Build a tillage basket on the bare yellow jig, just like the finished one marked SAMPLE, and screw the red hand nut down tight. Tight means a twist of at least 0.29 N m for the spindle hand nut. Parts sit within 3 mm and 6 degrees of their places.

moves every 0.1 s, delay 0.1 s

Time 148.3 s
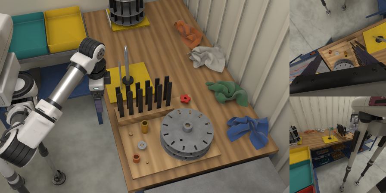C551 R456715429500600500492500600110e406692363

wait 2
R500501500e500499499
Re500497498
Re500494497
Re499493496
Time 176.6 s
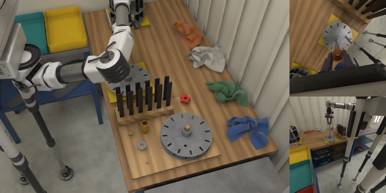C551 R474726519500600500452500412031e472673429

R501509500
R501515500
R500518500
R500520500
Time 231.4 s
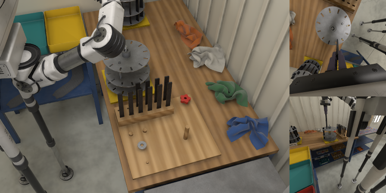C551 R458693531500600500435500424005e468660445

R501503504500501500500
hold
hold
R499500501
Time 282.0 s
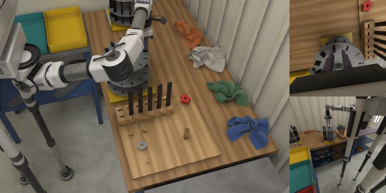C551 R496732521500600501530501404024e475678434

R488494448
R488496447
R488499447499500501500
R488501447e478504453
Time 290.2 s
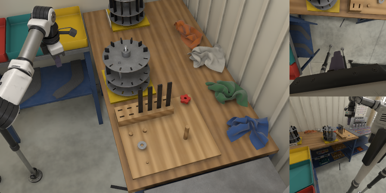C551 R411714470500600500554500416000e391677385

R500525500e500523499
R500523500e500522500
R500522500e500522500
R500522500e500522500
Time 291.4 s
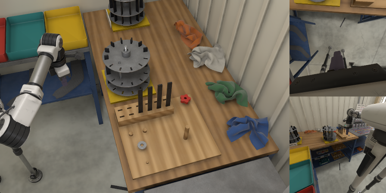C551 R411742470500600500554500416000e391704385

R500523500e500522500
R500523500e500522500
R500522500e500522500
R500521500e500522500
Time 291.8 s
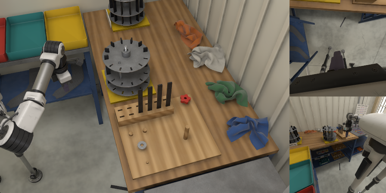C551 R411752470500600500554500416000e391713385

R500521500e500521500
R500521500e500521500
R500521500e500521500
R500521500e500521500
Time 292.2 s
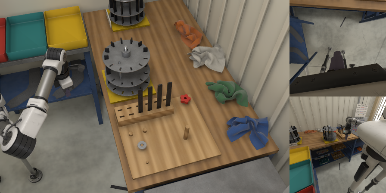C551 R411761470500600500554500416000e391722385

R500520500e500521500
R500521500e500521500
R500521500e500521500
R500520500e500521500
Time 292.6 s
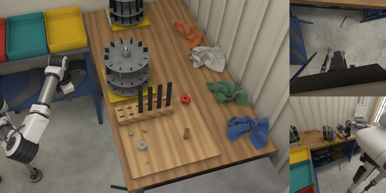C551 R411769470500600500554500416000e391731385

R500521500e500521500
R500522500e500521500
R500522500e500521500
R500521500e500521500
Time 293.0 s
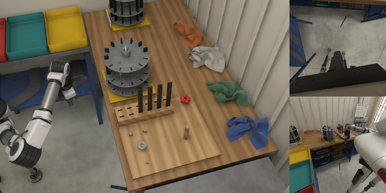C551 R411777470500600500554500416000e391739385

R500520500e500521500
R500521500e500521500
R500521500e500521500
R500520500e500521500
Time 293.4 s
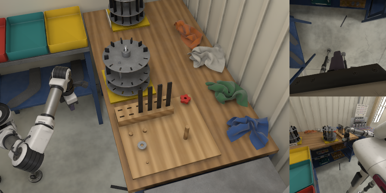C551 R411786470500600500554500416000e391748385

R500521500e500521500
R500521500e500521500
R500521500e500521500
R500518500e500520501
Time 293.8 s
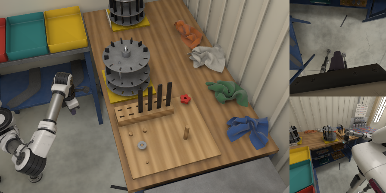C551 R411794470500600500554500416000e391756385

R500516500e499519501
R500512500e499515501
R500508500e500510501
R500504500
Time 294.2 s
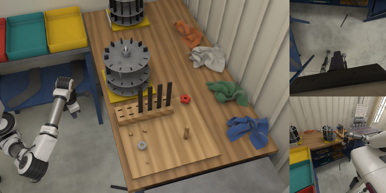C551 R411802470500600500554500416000e391764385

hold
hold
R500501500
hold
hold
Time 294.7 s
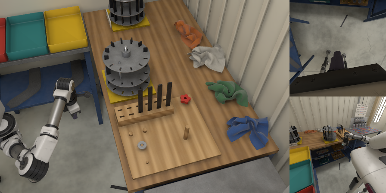C551 R411803470500600500554500416000e391765385

R502513500500502500540
R504527499501503499500
R507542499501506498500
R509551498501508498500
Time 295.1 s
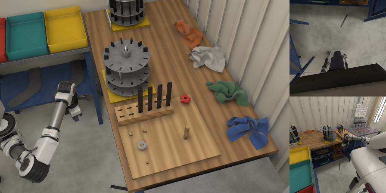C551 R412810470501600501552500414000e392767384

R509556498501510498500
R509557498502510497500
R509556498502511496500
R510556498501512496500e506520496
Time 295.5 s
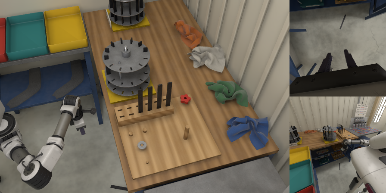C551 R415829470504600502541500409040e392774381

R509556498501512497500
R509556498501512496500
R509556498501513496500
R510556498501513496500
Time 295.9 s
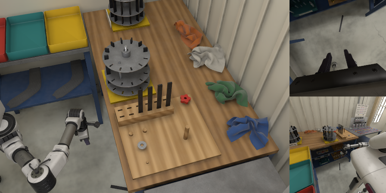C551 R419855469509600502523500403040e395782380

R510556498501513496500
R510556498501512496500
R509556498500512496500
R509556497500512496500
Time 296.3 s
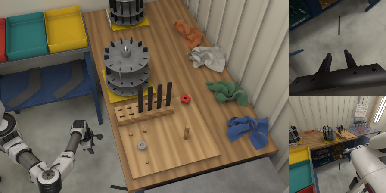C551 R423878468514599501505500400040e400792382

R509555498500511496500
R510556498500510496500
R510556498500509497500
R509556497500508498500
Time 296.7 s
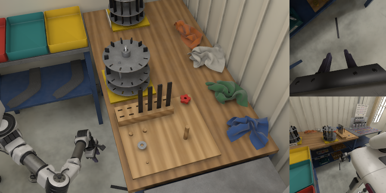C551 R427901467519598498489500401040e404807385

R509556497500505498500
R509556498
R509556498
R509556498
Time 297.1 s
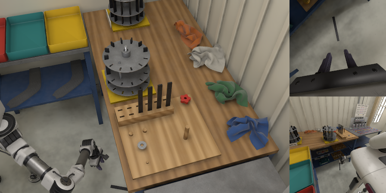C551 R431925466520598497483501401040e405823389

R509557498
R509557498e500531518
R509556499e499531520
R510555498
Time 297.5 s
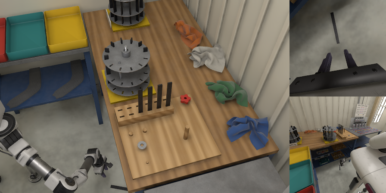C551 R435948466520598497483500401040e405837395

R509556498500500500500
R510556498
R509556498
R509553498
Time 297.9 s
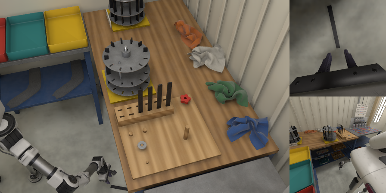C551 R439971465520598497483500401040e403851404

R507543499e495524526
R505530499
R503515499
hold
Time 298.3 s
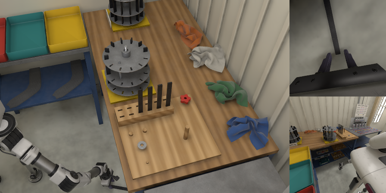C551 R441988464520598497483500401040e401861415

hold
hold
R500500500
hold
hold
R501500501
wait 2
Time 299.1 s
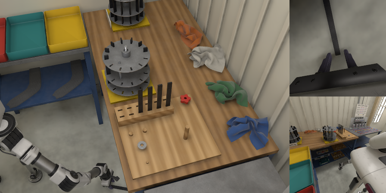C551 R442988464520598497483500401040e400862415

hold
R500508502
R501515503499501500500
R502517502
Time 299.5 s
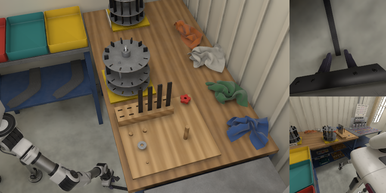C551 R442989465520598497483501401040e400862416

R503514501500501500500
R503513500
R502512499
R502507499
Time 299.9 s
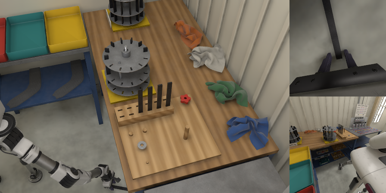C551 R443996465520598496482500402040e398867422

hold
R500502499500500499497
hold
hold
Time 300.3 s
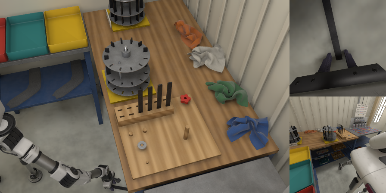C551 R443996465520598497482501402040e398867423

R500503500499500500500
hold
R500503499500500500497
hold
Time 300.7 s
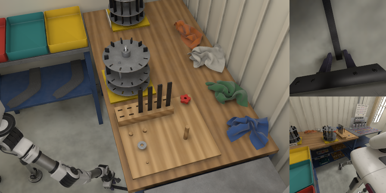C551 R443996466520598497482500402034e398868423

R500503498499500500497
hold
R500503499499500500497
hold
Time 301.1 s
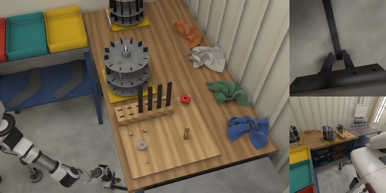C551 R443997466520598497482500402028e398868423

R500503498499501500497
hold
R500503497499500500497
hold
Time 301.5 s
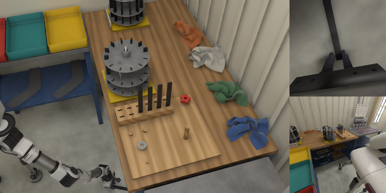C551 R443997466520598497482501402024e398868424

R500503497499500500497
hold
R500502497499500500497
hold
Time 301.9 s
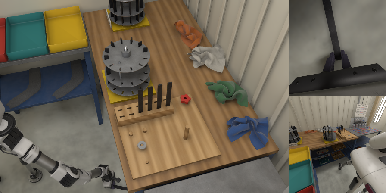C551 R443997466520598497482501402021e398868424

hold
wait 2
R500494498
R500484498500500501500
R501475500500500502497
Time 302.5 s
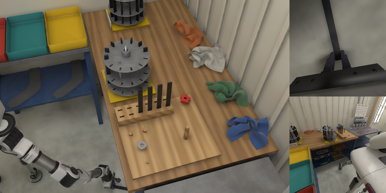C551 R443996465520598496482500402020e398867423

R502472500500500503500
R502472500500500503500
R502472499501500503500
R502472499e510480487
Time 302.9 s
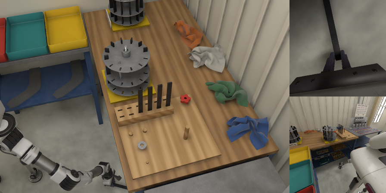C551 R444985465517599497482500402020e402860416

R504472500500500503500e510479489
R504472500500500503500e509481490
R505472499501500503500
R506472499501500503500
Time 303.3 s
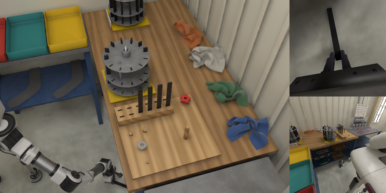C551 R445974465513599497482500402020e405852411

R507473499500500503500
R508474499500500503500
R509474498501500504500
R511474498501500504500
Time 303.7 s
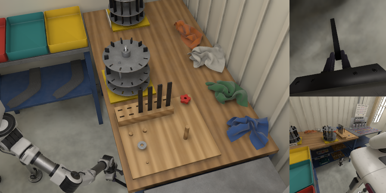C551 R447963464509600498482500402020e408845407

R513476498501500504500
R514480498501500505500
R514486498501500505500
R509492499
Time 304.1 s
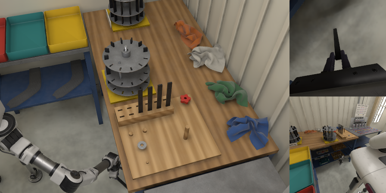C551 R452953464502600500482500402020e410840405

hold
hold
hold
R500499500500501500490
R500499500500500500490
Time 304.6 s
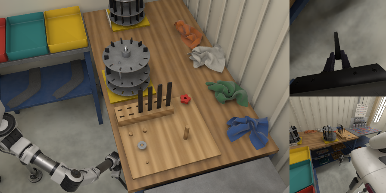C551 R454951463500600500482500402020e410839406

R500500500500500500490
hold
hold
hold
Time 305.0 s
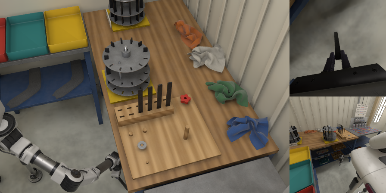C551 R454951463500600500482500402019e410839406

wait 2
R500490499
R499481500
R493476501
R484478504
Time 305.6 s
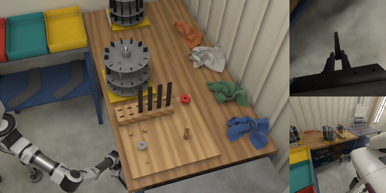C551 R454947463500600500482500402019e410837404

R473479507
R465478509
R462476509
R464472508
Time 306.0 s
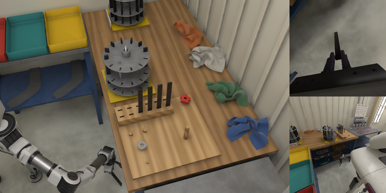C551 R442938466500600500482500402019e410831399

R467468508
R470465508
R474462506
R476460506
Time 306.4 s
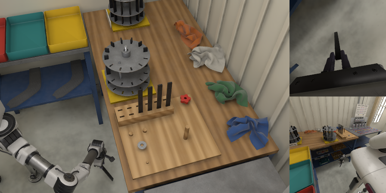C551 R429924469500600500482500402019e408823393

R480458505
R483457505
R486456504
R487455504
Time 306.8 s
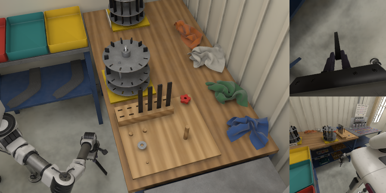C551 R421907471500600500482500402019e407814390

R489455503
R492454502
R495451502
R497448502
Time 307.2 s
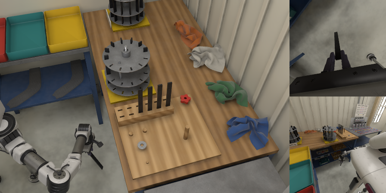C551 R417889472500600500482500402019e406803387

R498445502
R499444501
R499443501
R499443501
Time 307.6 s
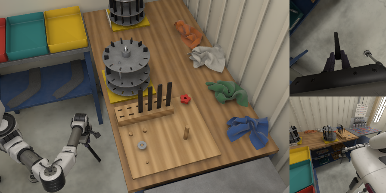C551 R416866473500600500482500402019e403790386

R499443502500501500500
R499443501e490477499
R499442502
R499443501
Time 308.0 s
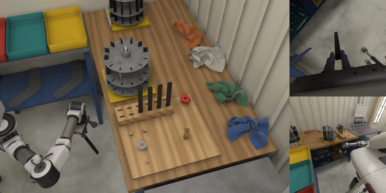C551 R415843473500600500482500402019e399779385

R499443501
R499443501
R499442502
R499442502e495481507
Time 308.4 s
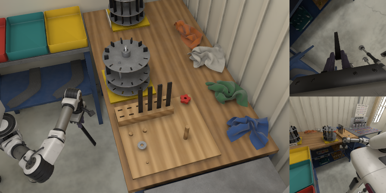C551 R415819473500600500482500402019e395769386

R499443501e495481508
R499443501
R498444501
R498446502
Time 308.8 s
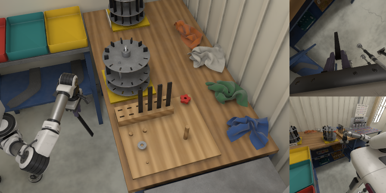C551 R414799474500600500482500402019e392761389

R499456501
R499469501
R500485500
hold
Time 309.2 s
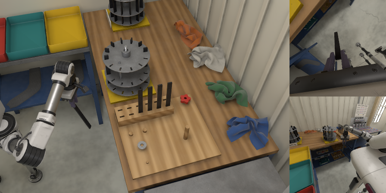C551 R414780474500600500482500402019e390753393

hold
R500500500
R500499500
R500497500
R500495500e501497500
R500491500e502493499
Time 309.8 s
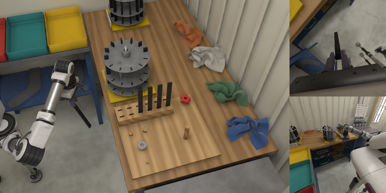C551 R414779474500600500482500402019e389753394

R500488500e501489499
R500485500e500485499
R500482500e500482500
R500478500e500479500
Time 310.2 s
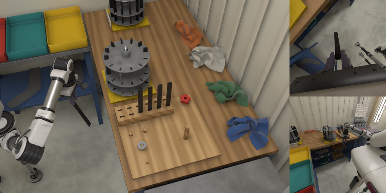C551 R414775474500600500482500402019e390749394

R500475500e499477500
R500472500e499475501
R500472500e499475501
R500476500e499477500
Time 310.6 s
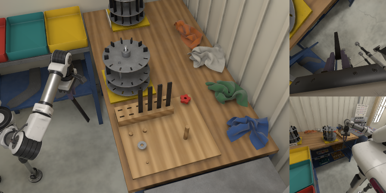C551 R414765474500600500482500402019e390739394

R500478500e500479500
R500479500e500479500
R500478500e500478500
R500477500e499478500
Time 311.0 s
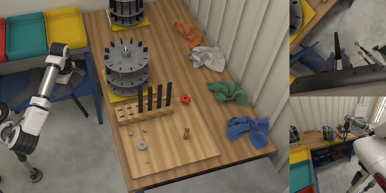C551 R414755474500600500482500402019e390730394

R500478500e500479500
R500479500e500479499
R500478500e500478499
R500478500e500478499
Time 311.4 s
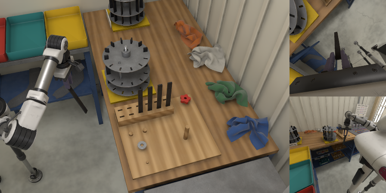C551 R414747474500600500482500402019e390722394

R500477500e500477500
R500476500e499476500
R500476500e499477500
R500478500e500479500
